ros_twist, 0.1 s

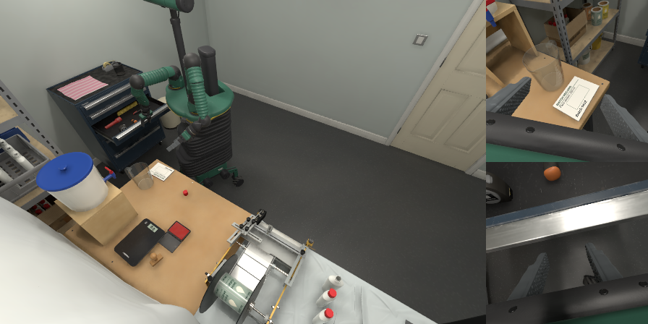R 366 -344 77, 16 -37 -91, -92 -39 0, 58. L 336 391 373, 76 -31 -57, -57 -74 -36, 110. Base. Camera 529 1473 1326, -37 -56 -74, -83 55 -1

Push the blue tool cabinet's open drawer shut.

right_twist: {linear: {x: 0.020, y: -0.037, z: -0.036}, angular: {x: 0.00, y: 0.00, z: 0.00}}
right_gripper: {position: 0.058}
left_twist: {linear: {x: 0.000, y: 0.000, z: 0.000}, angular: {x: 0.00, y: 0.00, z: 0.00}}
left_gripper: {position: 0.110}
cmd_vel: {linear: {x: 0.000, y: 0.000}, angular: {z: 0.00}}
